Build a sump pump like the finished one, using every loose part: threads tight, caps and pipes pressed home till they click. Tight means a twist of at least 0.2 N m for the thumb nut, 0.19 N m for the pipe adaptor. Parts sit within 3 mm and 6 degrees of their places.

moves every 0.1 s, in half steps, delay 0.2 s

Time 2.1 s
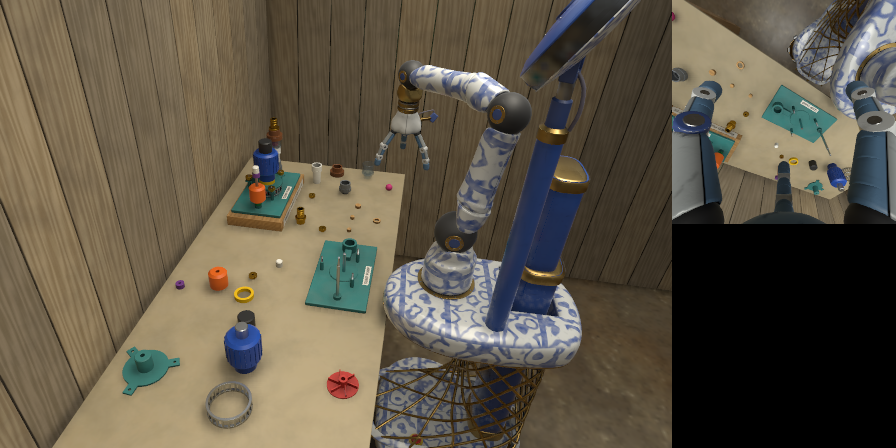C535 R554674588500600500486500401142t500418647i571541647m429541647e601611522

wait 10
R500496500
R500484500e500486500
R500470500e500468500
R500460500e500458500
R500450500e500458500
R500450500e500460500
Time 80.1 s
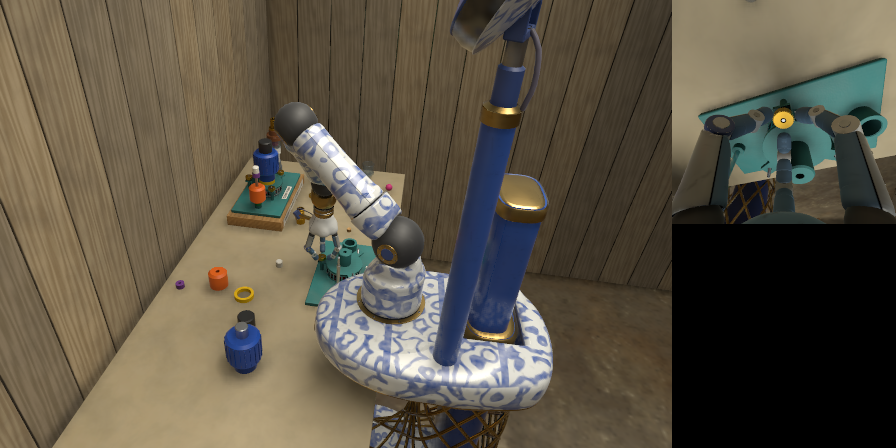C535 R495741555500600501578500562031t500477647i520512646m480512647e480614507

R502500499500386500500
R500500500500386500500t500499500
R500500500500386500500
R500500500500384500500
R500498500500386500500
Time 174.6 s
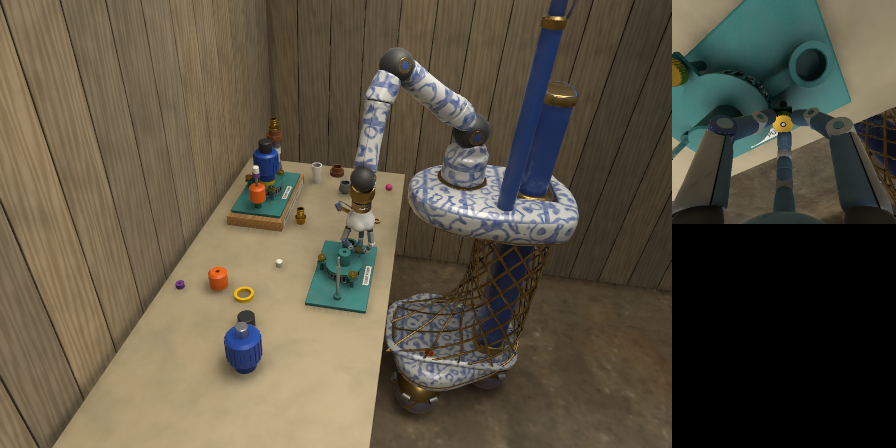C535 R524743566501600501597499523020t500481646i515509646m486509645e544609598

R500498500500614500500t500514493m515488490
R500498500502614499500
R500498500502616499500
R498500501501614502500
R499500503501614502500
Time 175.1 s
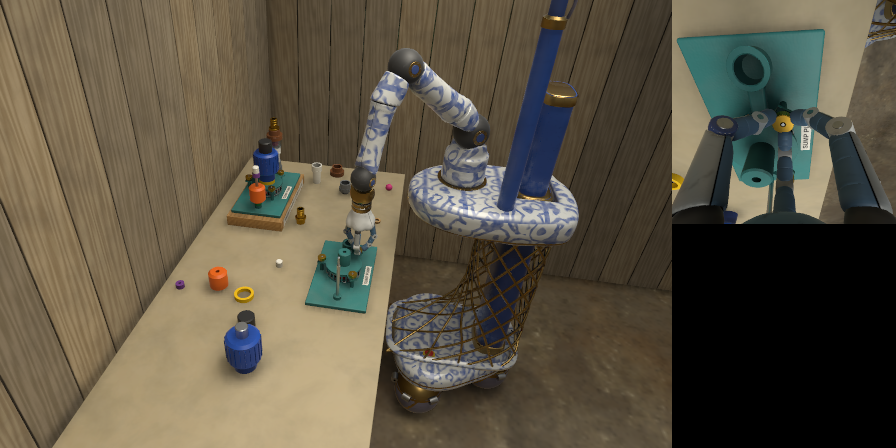C535 R524743565501600500565499424019t500481646i515508646m486510645e549607589

R499500503500614500500
R499498503500614500500
R501498502502614499500i483492491m514488491
R501500502502614499500e520504464
R501500502500616500500
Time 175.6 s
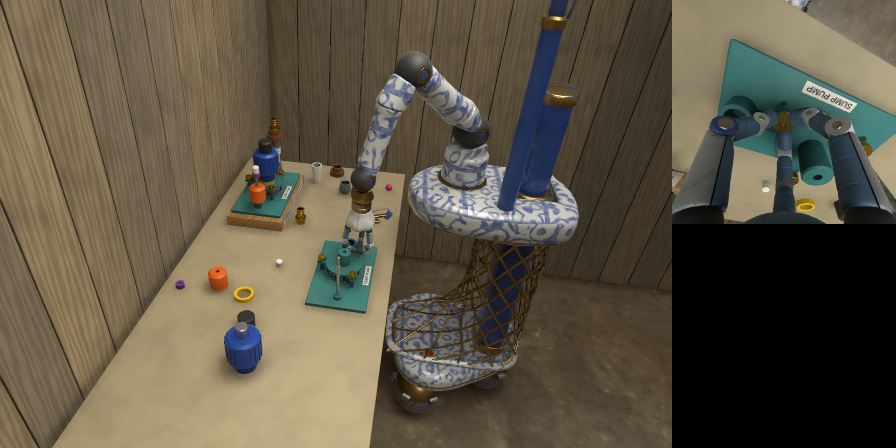C535 R524743565500600499462499408016t500483645i514507645m487509644e554606580

R503500501500614500500
R503500501500614500500
R503500501500614500500
R503500501500614500500e524510459
R503500501502614499500t500514494i482490489m517486489
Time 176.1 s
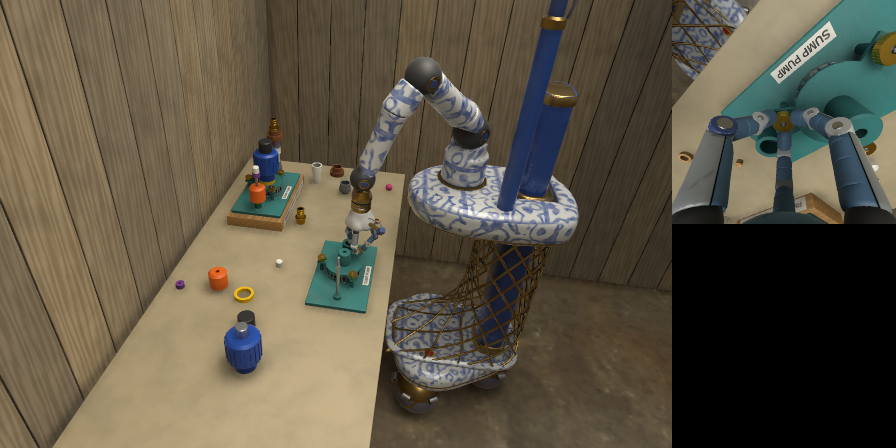C535 R523743565500600499400500493019t500482645i514509646m485509645e559607572

R503500501502614499500
R503502501501614502500
R503502501501614502500
R503500501500614500500
R503500501500612500500
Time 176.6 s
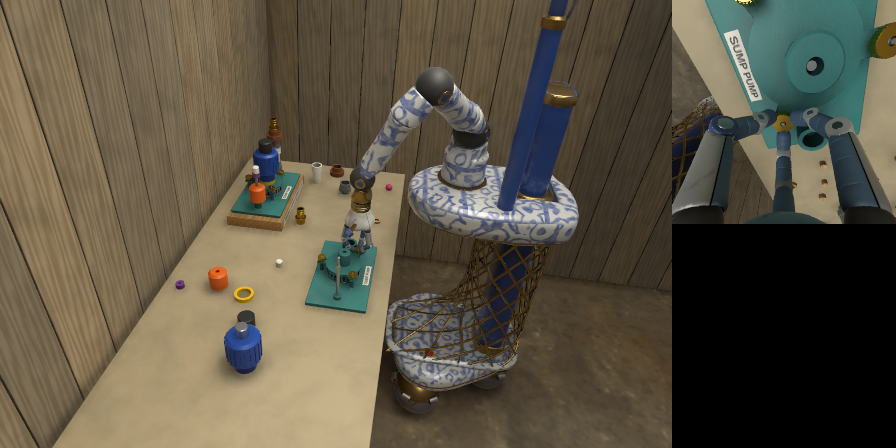C535 R523743565499600500449500586019t500482646i514508646m485508645e565611561

R502502499500614500500
R502502499502614499500e526526463
R502500499502614499500
R501500497501614502500
R501502497501614502500
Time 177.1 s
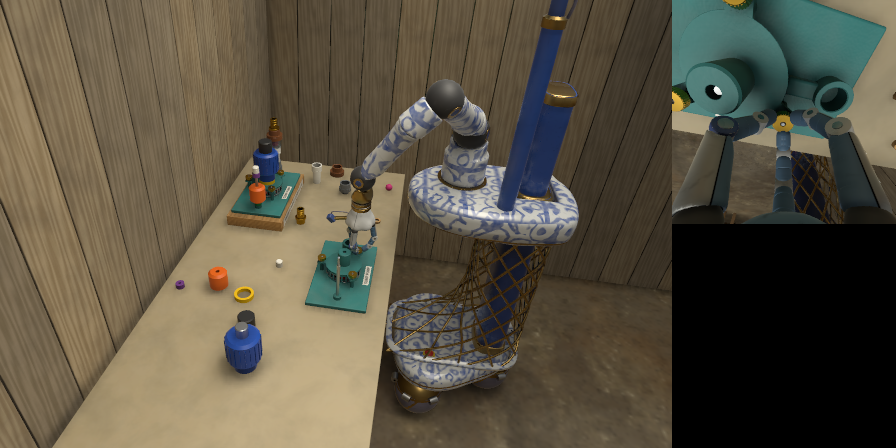C535 R523743566500600501554499584019t500482646i514508646m485508645e571616552

R501502497500606500500e519524474
R500500500500566500500
R500500500
hold
R500502500500500500500
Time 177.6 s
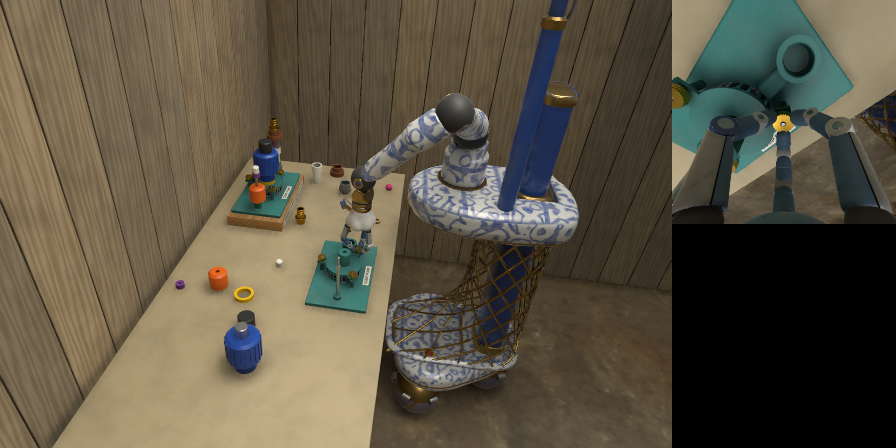C535 R524743566500600501600500506019t500482646i514508646m485508645e576621546

hold
R499500498t500511495i487493493m513491493
Rt500504498i495497498m504497498
Rt500499500i501500500m499500500
R500500500t500499500i501500500m499500500
Rt500498500i501501500m498500500
Rt500498500i501501500m498500500
Rt500497500i502502500m497501500
Rt500498500i502501499
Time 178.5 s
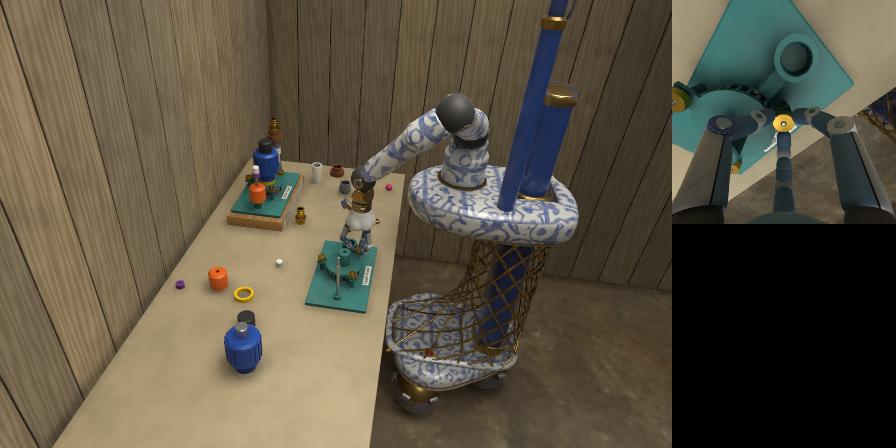C535 R524743566500600501600500505024t500479646i517510646m483509646e576621546

Ri502501500
Rt500499500i502501500m498501500
Rm498502500
Ri502501500
Rt500499500
hold
Rm500500501
R500498500500492500500
R500492500500456500500
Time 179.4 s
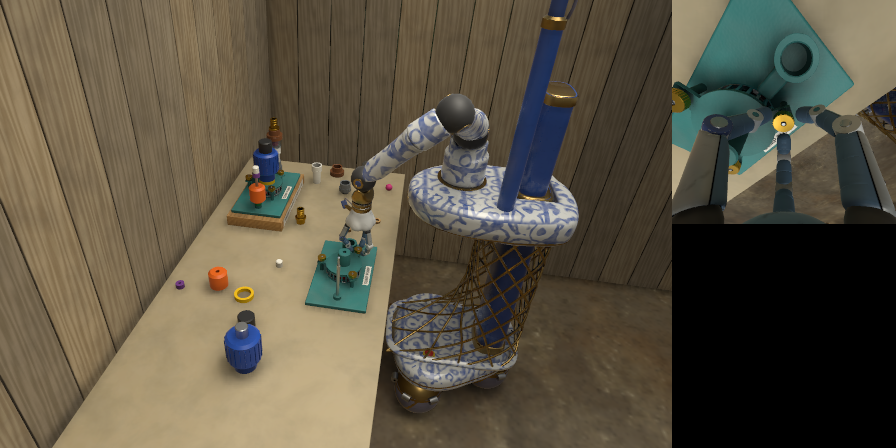C535 R524743566500600501600500505033t500476646i521512646m479512646e576621546

R500486500500418500500
R500490500500400500500e488478522
R498496501502396499500e486482518
R500500500502396499500
R500500500499398498500
